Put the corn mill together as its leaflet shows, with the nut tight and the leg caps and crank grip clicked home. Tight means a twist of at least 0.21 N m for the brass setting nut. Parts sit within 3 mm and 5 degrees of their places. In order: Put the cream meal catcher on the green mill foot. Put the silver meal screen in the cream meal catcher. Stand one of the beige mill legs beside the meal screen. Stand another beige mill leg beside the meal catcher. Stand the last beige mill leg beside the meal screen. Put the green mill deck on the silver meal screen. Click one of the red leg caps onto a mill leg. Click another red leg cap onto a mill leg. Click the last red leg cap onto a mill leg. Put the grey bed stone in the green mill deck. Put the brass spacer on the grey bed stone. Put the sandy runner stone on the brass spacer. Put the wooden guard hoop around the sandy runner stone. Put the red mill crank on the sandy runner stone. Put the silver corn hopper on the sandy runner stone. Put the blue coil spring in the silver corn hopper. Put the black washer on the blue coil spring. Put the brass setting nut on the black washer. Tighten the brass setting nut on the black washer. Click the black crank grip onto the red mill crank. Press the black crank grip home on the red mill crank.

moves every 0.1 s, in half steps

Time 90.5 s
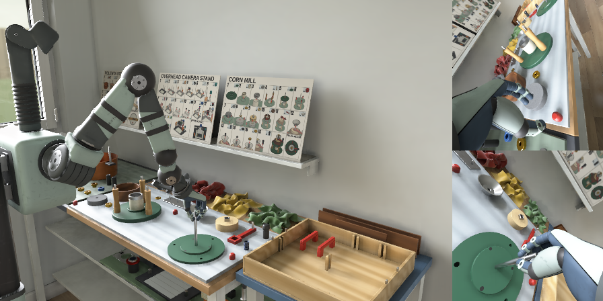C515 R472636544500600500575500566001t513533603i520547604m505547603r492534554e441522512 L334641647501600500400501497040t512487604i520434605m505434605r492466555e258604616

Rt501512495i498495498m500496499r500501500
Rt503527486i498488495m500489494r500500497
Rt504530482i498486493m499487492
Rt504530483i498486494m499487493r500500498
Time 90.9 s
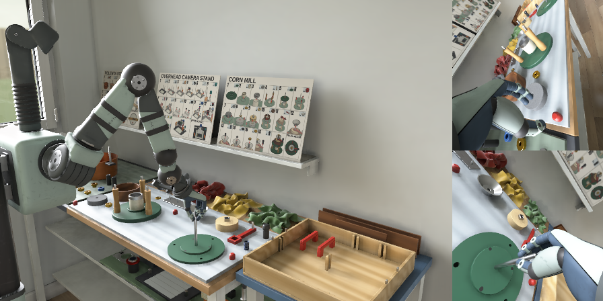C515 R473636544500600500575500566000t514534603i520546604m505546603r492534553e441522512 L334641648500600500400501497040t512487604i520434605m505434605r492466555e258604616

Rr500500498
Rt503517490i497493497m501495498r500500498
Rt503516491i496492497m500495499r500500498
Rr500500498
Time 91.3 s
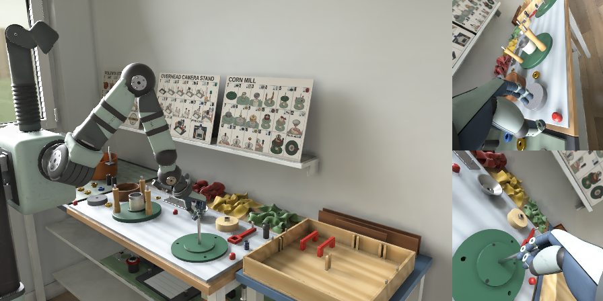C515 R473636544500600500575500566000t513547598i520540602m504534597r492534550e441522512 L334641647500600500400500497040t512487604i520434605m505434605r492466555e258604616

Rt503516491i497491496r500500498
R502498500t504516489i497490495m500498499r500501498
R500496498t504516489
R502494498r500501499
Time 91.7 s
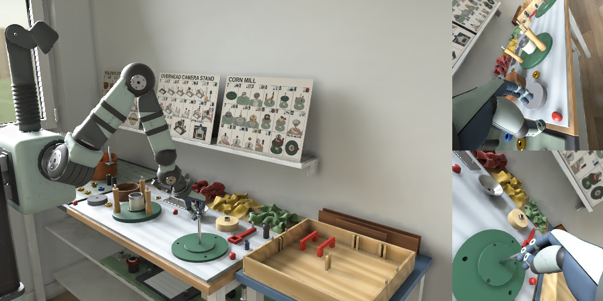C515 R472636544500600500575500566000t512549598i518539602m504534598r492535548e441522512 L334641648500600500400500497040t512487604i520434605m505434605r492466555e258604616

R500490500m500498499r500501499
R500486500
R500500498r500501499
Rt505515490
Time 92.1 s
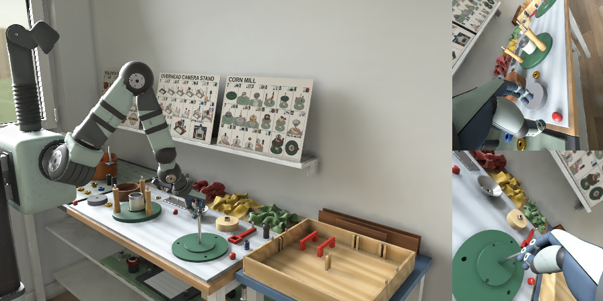C515 R473635544500600500575500566000t512549597i518538602m504533598r492536547e440521511 L334641648501600500400501497040t512487604i520434605m505434605r492466555e258604616

hold
Rt504514491
hold
Rt504511493i498492497m500500501
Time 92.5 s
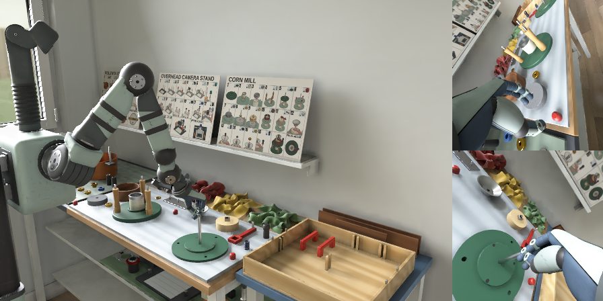C515 R472635544501600500575499566000t512550597i518539602m504533598r492536547e440521511 L334641648501600500400501497040t512487604i520434605m505434605r492466555e258604616

Rt504509494i499494497r500500501
R497504496t502499500i499499499m500505503r500499503
R495504497t500486506i500506502m501512506r500499504
R495504495t500481507i501509503m501514506r500497506
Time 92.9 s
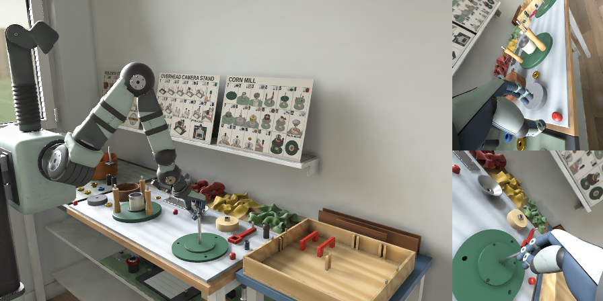C515 R472636544501600500575499566000t513548598i519541603m504535599r492535550e440521511 L334641648500600500400500497040t512487604i520434605m505434605r492466555e258604616

R495502495i502510503m501516507r500498506
Ri501510503m502518508r500499504
R495502497i501511503m502520508r500500502
Ri501512503m503523509
Ri501512503m503525509
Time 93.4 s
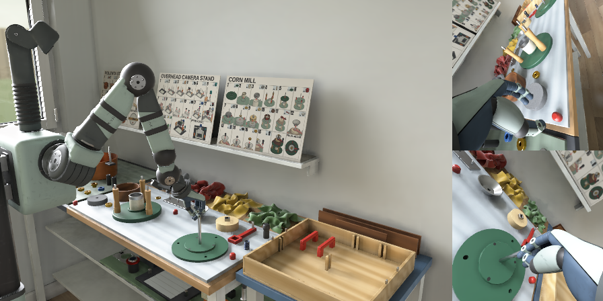C515 R472636543501600500575499566000t514548598i520544604m504538599r492533555e440521511 L334641647500600500400500497040t512487604i520434605m505434605r492466555e258604616

Ri500513503m503527510
Ri500513503m504528510
Ri499512503m504525508
Rt499492502m503520504
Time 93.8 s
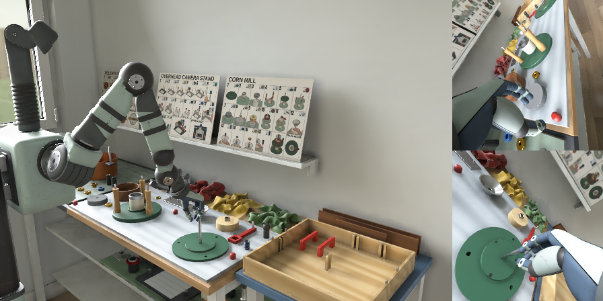C515 R471636543501600500575499566010t513533604i521557607m505554607r492533555e440521511 L334641647501600500400501497040t512487604i520434605m505434605r492466555e258604616

Ri498499500m503515503
Ri498497499m503510501
Ri499497499m501501500
Ri499498499m501496499
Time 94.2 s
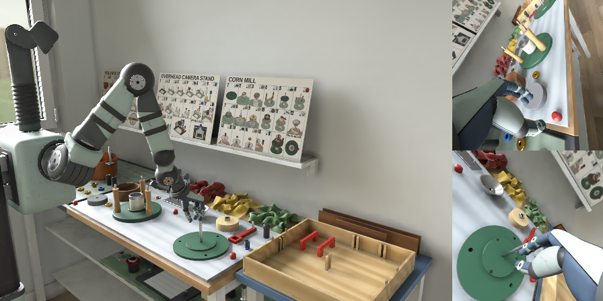C515 R471636543501600500575500566016t513530604i519552606m507565610r492533555e440522511 L334641648501600500400501497040t512487604i520434605m505434605r492466555e258604616

Ri500498499m500493498
R502500500m499491498
R497500496m499490497
R495496493m499491497
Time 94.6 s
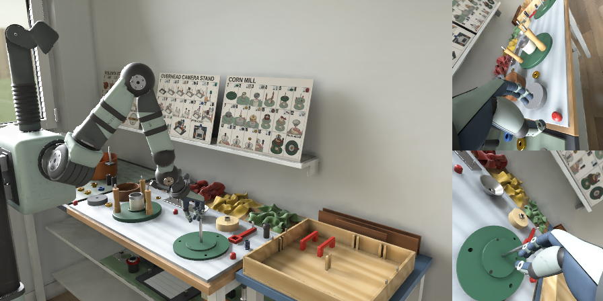C515 R471636543501600500575499566010t513530604i519549605m506556607r492533555e441522511 L334641648500600500400500497040t512487604i520434605m505434605r492466555e258604616

R494488489i501500501m499493498
R494482491i501499500m499495498
R495478493m499498499
R497476496m500499500
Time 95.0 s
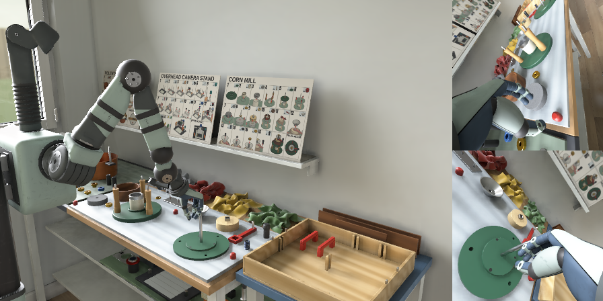C515 R470633542500600500575500566006t513530604i520549605m505549605r492533555e437519509 L334641647500600500400500497040t512487604i520434605m505434605r492466555e258604616

R499474496
R497474496
R497472496e470482505
R498474498e470482513
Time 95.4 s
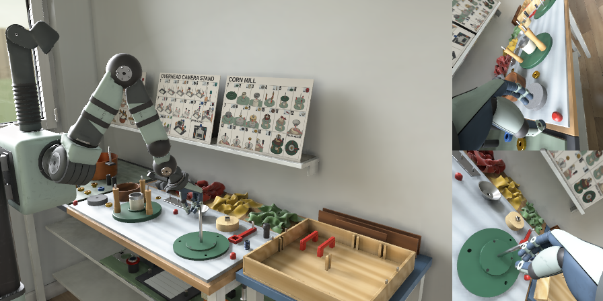C515 R470628542500600500575500566006t513530604i520549605m506549605r492533555e432515508 L334641648500600500400500497040t512487604i520434605m505434605r492466555e258604616

R498474498e470484517
R500476500e471486519
R500482498e477490518
R500488498e484494515
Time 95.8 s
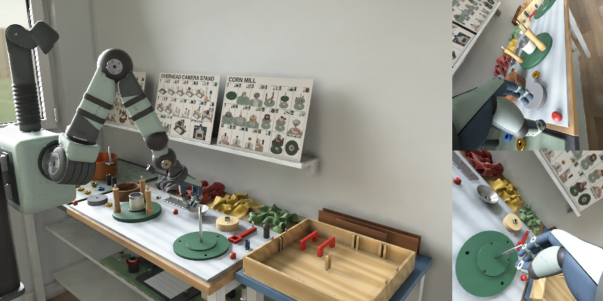C515 R470623542500600500575500566006t513530604i520549605m506549605r492533555e426512512 L334641648500600500400500497040t512487604i520434605m505434605r492466555e258604616

hold
hold
hold
hold
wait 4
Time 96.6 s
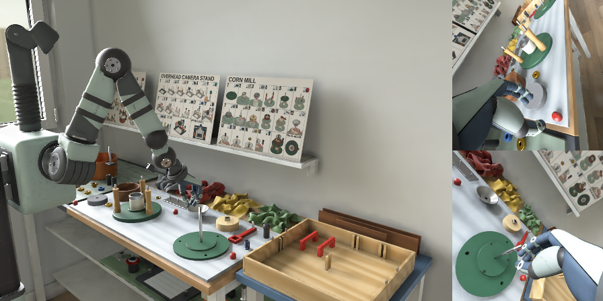C515 R470622542500600500575500566006t513530604i520549605m506549605r492533555e425512513 L334641648500600500400500497040t512487604i520434605m505434605r492466555e258604616

R499498496
hold
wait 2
Ri500501501
R500500498t500493502i500509503m499495496
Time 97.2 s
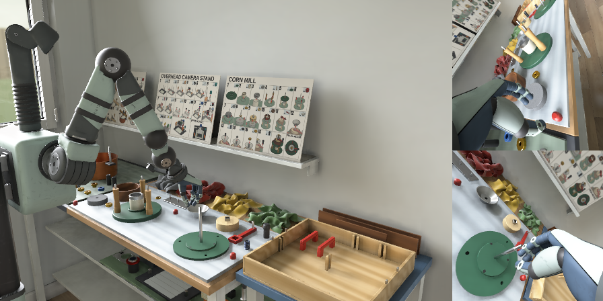C515 R470622542500600500575500566007t513530604i520550606m506548605r492533555e425512512 L334641648500600500400500497040t512487604i520434605m505434605r492466555e258604616

Rt499479503i499523503m499487483
Rt500467500i497532499m499487468
Rt500466497i494530496m501494464
Ri494519495m501499476
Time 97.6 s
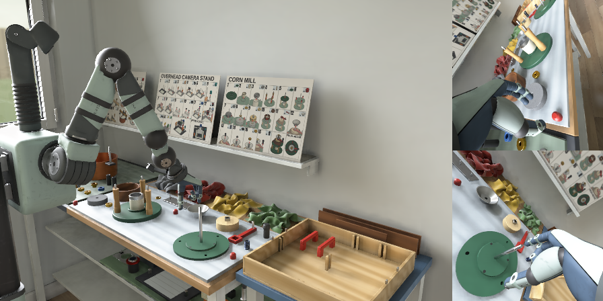C515 R470622542500600500575500566050t513497605i516583606m505535570r492533555e425512513 L334641648500600500400500497040t512487604i520434605m505434605r492466555e258604616

hold
Ri498503499m500501496
hold
hold
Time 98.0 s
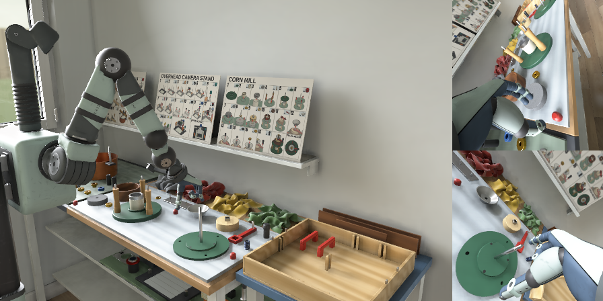C515 R470622542500600500575500566061t512490603i513589604m505536563r492533555e425512513 L334641648500600500400500497040t512487604i520434605m505434605r492466555e258604616

hold
R502500500t500501501i499498501e500502512
R505500503t500505501e499502520
R509500507i499496501e503504520
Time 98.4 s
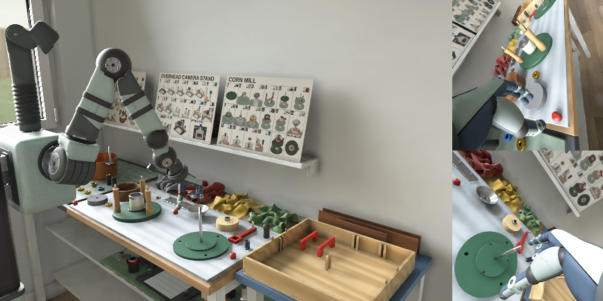C515 R470622543500600500575500566058t512491604i512587604m505537563r492533555e425512515 L334641648500600500400500497040t512487604i520434605m505434605r492466555e258604616

R512500510t500506501i500495501e505504515
R517500515i500493501
R519500519t500504500i500493500
R522500521t500506500i500492500
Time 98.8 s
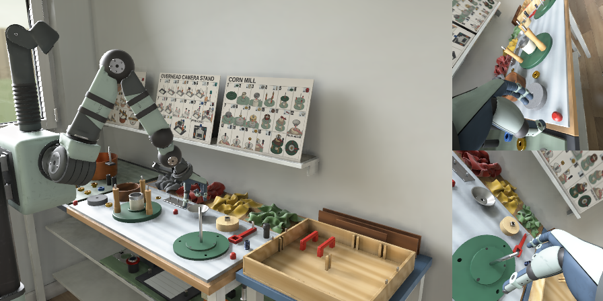C515 R474622547500600500575500566047t513498606i512578605m505537563r492533555e426513518 L334641648500600500400500497040t512487604i520434605m505434605r492466555e258604616

R519504519500498502500t500507500i500496500
R514512514t500508499i500494500
R511520508t500509500i500494500
R507526503t500510500i500491500
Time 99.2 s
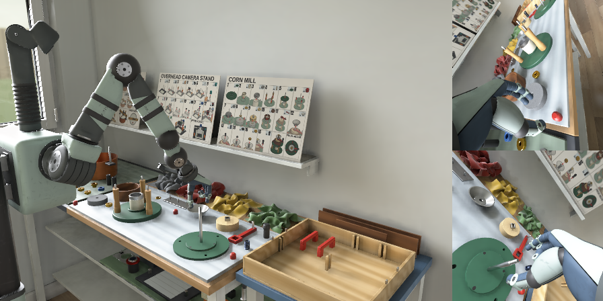C515 R477625550499600500575500567034t513507605i512571605m505537563r492533555e429516521 L334641648500600500400501497040t512487604i520434605m505434605r492466555e258604616

R502528500t500509500i500490500
R499526496t500508500i500495500
R499520496t500503500i500495500
R500516498t500502500i500496500
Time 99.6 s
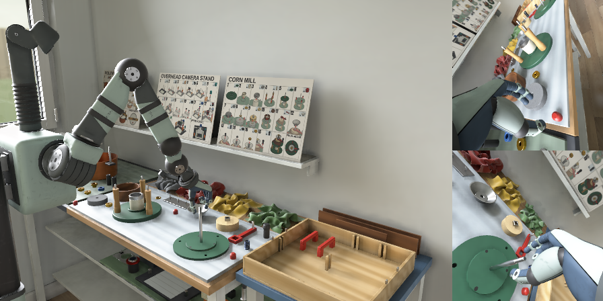C515 R477630550499600500575500567022t512515605i513563605m505537563r492533555e434519522 L334641648500600500400500497040t512487604i520434605m505434605r492466555e258604616

R500512498i500498500
Rt501510498i501489498m500500499r500500499
Rt500502500i500499500m500500499r500500501
Rm501500500
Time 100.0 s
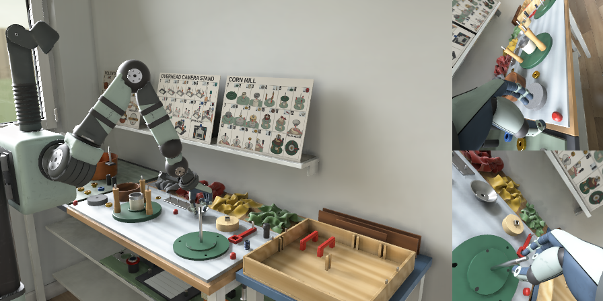C515 R477632550499600500574500567014t513520604i513558605m505537562r492533555e435520523 L334641648500600500400500497040t512487604i520434605m505434605r492466555e258604616

Rm500500501r500500501
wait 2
Rt500505500i500496500
Rt500507500i500494500
Rt500507500
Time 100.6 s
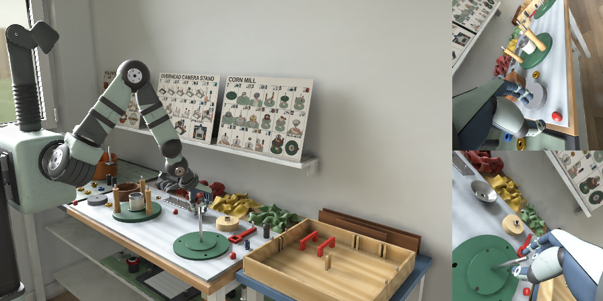C515 R477632550499600500575500567013t513521605i513558606m505537563r492533556e435520523 L334641648500600500400500497040t512487604i520434605m505434605r492466555e258604616

Rt500506500i500494500
Rt500506500i500494500
Rt500506500i501494500
Rt500506500i501494500
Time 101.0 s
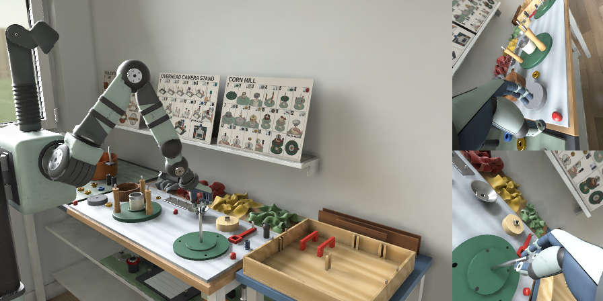C515 R477632550499600500575500567003t513528605i513551606m505537563r492533556e435520523 L334641648500600500400500497040t512487604i520434605m505434605r492466555e258604616

Rt500506500i501494500
Rt500503500i501494500
Rt500504498i500496498
Rt501510496i501491496m500500498r500501498
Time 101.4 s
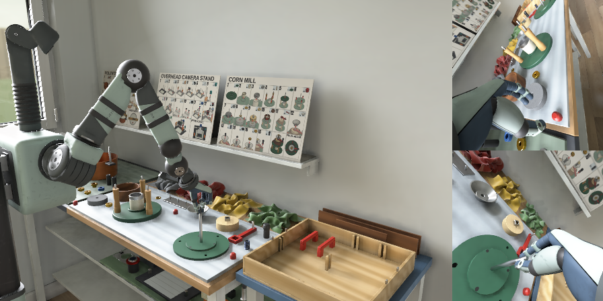C515 R477632550500600500575500567000t513531605i514547607m505537563r492533556e435520523 L334641648500600500400501497040t512487604i520434605m505434605r492466555e258604616

Rt501515494i502486494m500500497r500500497
Rt502516494i503485494
Rm500500497r500500498
Rt502511496i502490496m500500497r500500498
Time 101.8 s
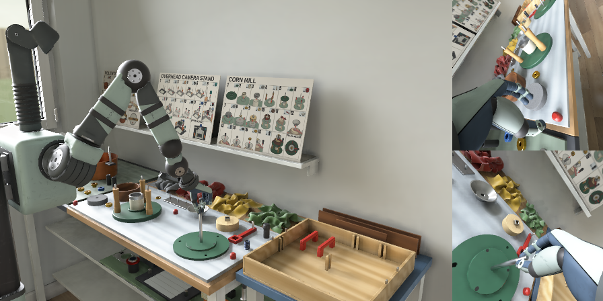C515 R477632550499600500575500567000t512532604i515547606m505537560r492534553e435520523 L334641648500600500400500497040t512487604i520434605m505434605r492466555e258604616

Rt501508497i500492497r500500498
Rm500500497r500500498
R500498498t502510496i501490496r500500498
R500494498t502512496m500500497r500500498
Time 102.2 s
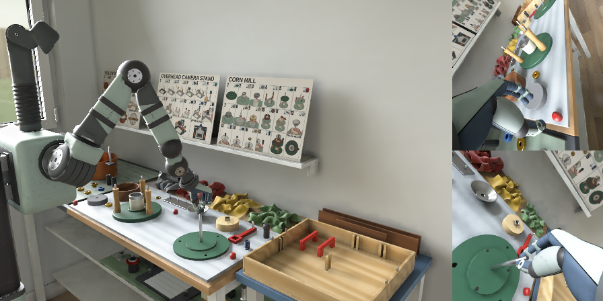C515 R477632550499600500575500567000t512532604i514547605m505537556r492534550e435520523 L334641648500600500400500497040t512487604i520434605m505434605r492466555e258604616

R500490498i501489496r500500498
R500486498t502513496i501488496m500500498r500501498
R498482498t503515495i502486495m500501498
R498484498t503517494i503485494
